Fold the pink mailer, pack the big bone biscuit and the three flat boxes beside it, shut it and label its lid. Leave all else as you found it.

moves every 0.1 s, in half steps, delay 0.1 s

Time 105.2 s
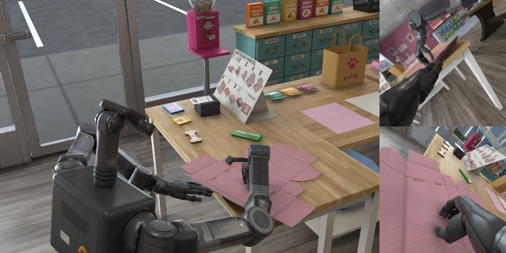C526 R545737601500600500487500599029t515524624i521567625m504569625r488571622l472573610e540708503 L487746576532595505407532480029t556396574i527357596m505348603r483357600l461379587e390690619

hold
Rt501505500i500501500 Lm500499498r500497494
L502496499m500499499r500496493l499497497
Rt501506500 Lm500498497r500496493
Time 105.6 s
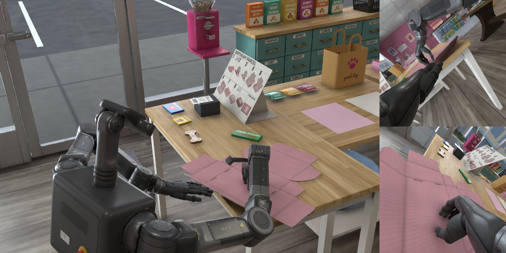C526 R545737601500600500487500599029t515524624i521567625m504569625r488571622l472573610e540708503 L487746576532595505407532480029t556396574i527357596m504347603r482357600l461378586e390690619

Lm500498498r500496492l499497496
Rt501504499 L500496500m500498497r500496492l500499498
Rt500503500 L503492503503500501500r500496491l500501500
L510484509m500501500r499494491l500499498
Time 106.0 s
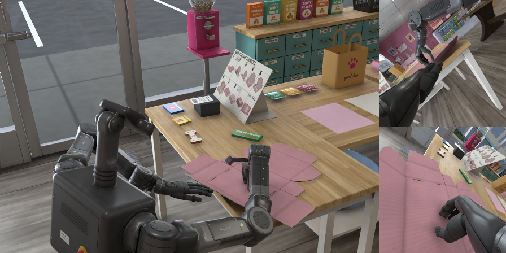C526 R545737601500600500487500599029t515524624i521567625m504569625r488571622l472573610e540708503 L487746576532595506407532480030t556396574i527357596m504346601r483358598l460377586e391690619

L515478514501498502500l500500499
Rt501505499 L516474516499498504500l500501500
R499524498 L518472515499496509500r499494494
Rt501504500 L519470517498496511500r498495495l499497496
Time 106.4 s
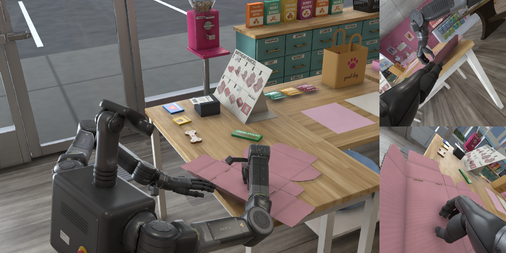C526 R545737601500600500487500599029t515524624i521567625m504569625r488571622l472573610e540708503 L490741579528596506407528478029t556396574i527357596m504347602r483356596l461381590e393685619

L521472518498496513500l499496495
Rt501507499i500499500 L519474519497496516500r498495496
R499526496 L519476519496496518500
Rt501505500i500499500 L517476519495498523500r498496496e528448495
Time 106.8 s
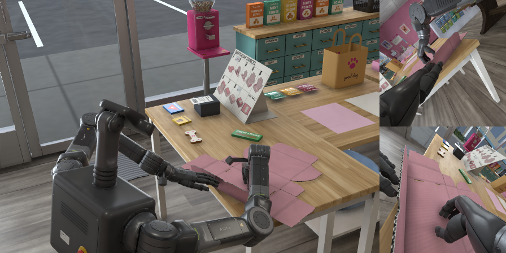C526 R545737601500600500487500599028t515525624i521567625m504569625r488571622l472573610e540708503 L493737582519598504405519476029t556396574i527357596m504347602r483355596l461380589e396679619

Rt501504500 L515476518495500523500r498497496
L514480516495500521500
Rt501503500i500500501 L513484513496500518500r497497497
Rt501502500 L510488509496500514500
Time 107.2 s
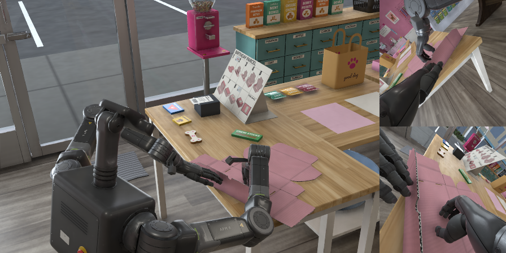C526 R545737601500600500487500599028t515525624i521568625m504569625r488571622l472573610e540708503 L495733585504600501403504475029t556396574i527357596m504347602r483355596l461380588e402670618

R499526498i500501500 L506492504
Rt501501500
Lr498498497
hold
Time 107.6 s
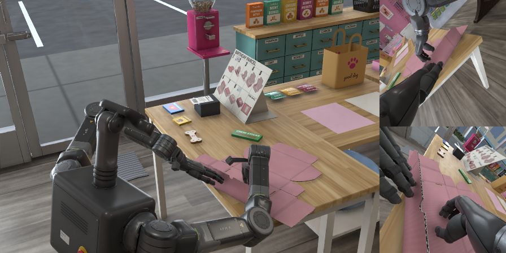C526 R545737601500600500487500599028t515525624i521567625m504569625r488571622l472573610e540708503 L496732586499600500403499475029t556396574i527357596m504347602r482355597l461380588e404668618

Rt501504500i500500501 Lr498498496
Rt501505500i500499500 Lr498497495
Rt501506500
Rt501505500
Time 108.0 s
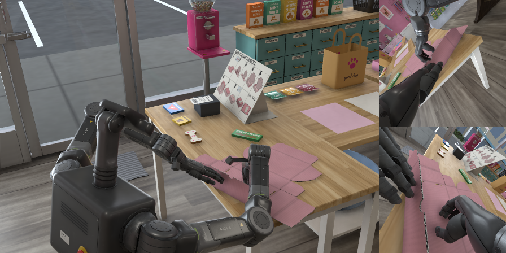C526 R545737601500600500487500599028t515525624i521567625m504569625r488571622l472573610e540708503 L496731586500600500403499475029t556396574i527357596m504347602r482355596l461379588e404668618

Rt501504500i501500500 Lr498496495
Rt500502500i500501500
Rt500501500 L497506497502498493500r498496495
L490514491503498484500
L487522487505500479500
Rt501502500 L487522486505500477500r498499500
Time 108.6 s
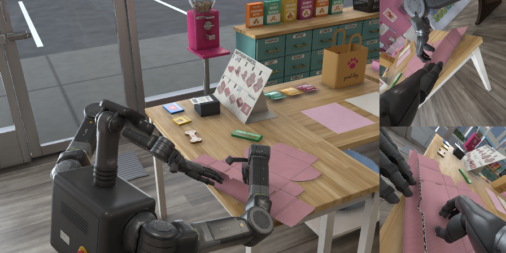C526 R545737601500600500487500599028t515525624i521567624m504569625r488571622l472573610e540708503 L495733585505600501403505475029t556396574i527357596m504347602r482353594l461379588e402670618

Rt501503500 L487520486504500480500r498501502
Rt501504500i500500501 L487514487503500484500r499499500e482524504
Lr499501501
L499502498
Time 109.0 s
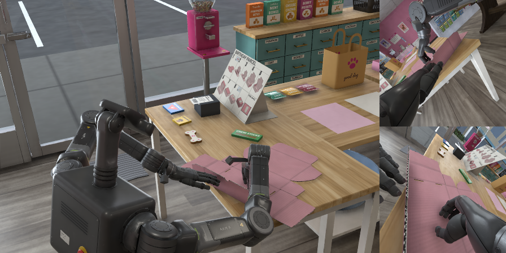C526 R545737601500600500487500599028t515525624i521567624m504569625r488571622l472573610e540709503 L493737582519598504405520476029t556396574i527357596m504347602r481353595l461379588e397677619

L502498499500500500500r500502503
Rt501503500i500502500 Lr499499498
Rt501502500
hold
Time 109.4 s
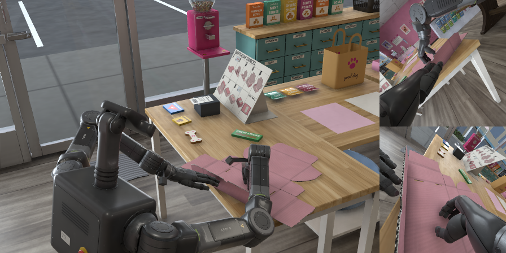C526 R545737601500600501487499599028t515525624i521566625m504569625r488571622l472573610e541709503 L493737582520598505405521476029t556396574i527357596m504347602r482356599l461379588e397677619

Rt500501501i500502501m500501501 Lr500498497
Rt500501500
Rt501502500
Ri500502500 Lr500499499l500501500
Rt500501500m500501500
R502524499500494500500
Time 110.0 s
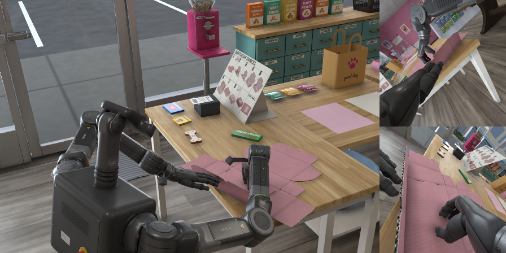C526 R545737601500600501487499599028t515525624i521566625m504568625r488571622l472573610e541709503 L493737582520598505405521476029t556396574i527357596m504347602r482355597l461379588e397677619

R505524502500488500500 Ll499496495
R508524506500480500500t500503500 Lr500499499
R511522509500476500500t499507499i500500501m500499500
R516522509500474500500t497509499i500499500
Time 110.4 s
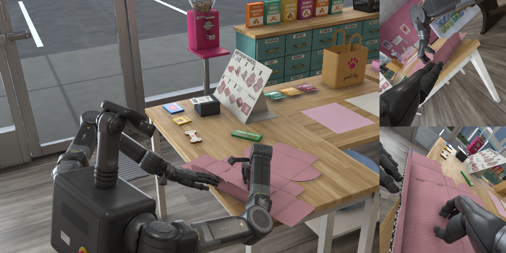C526 R546737602500600500479500598030t518523624i521567624m504568625r488571622l472573610e540708505 L493737582520598505405521476029t556396574i527357596m504347602r482355597l461380589e397677619

R516522509500474500500t497509499
R517522507501476497500t497504500
R515522506501478497500t496500501i500503501m500502501
R512522504500482500500t496497501i500504501 Lr499500500
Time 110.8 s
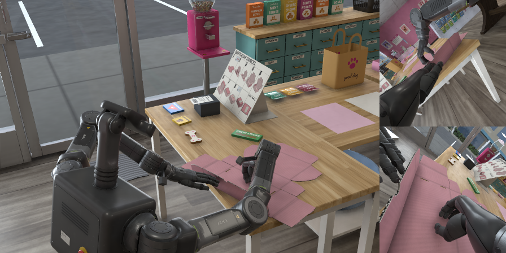C526 R548738604499600500462500592019t519531623i521564624m504566624r488571622l472573610e537703511 L493737582520598505405521476029t556396574i527357596m504347602r482355597l461379588e397677619

R511522502500486500500t495495501m500503501 Lr500500501
R509522501499492498500i500505501
Rt495494501
Lr500502502
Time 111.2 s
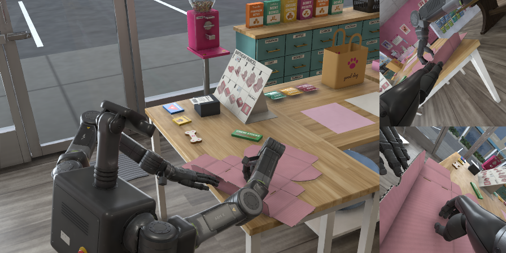C526 R549738605499600500452499588020t520531623i521565624m504567624r488571622l472573610e533699516 L492737582520598505405521476029t556396574i527357596m504347602r483355597l461379588e397677619

Lr500503503
Lr500502502
Re496504499 Lr499499498
hold
